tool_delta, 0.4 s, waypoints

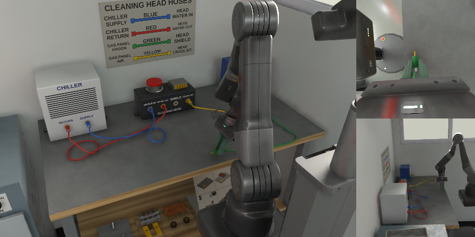R 160 769 959, -33 93 -17, -45 0 89, 15. Base. Camera 802, 0 54 84, 100 0 0

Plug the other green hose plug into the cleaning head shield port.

R520556445486501536485 B500500500
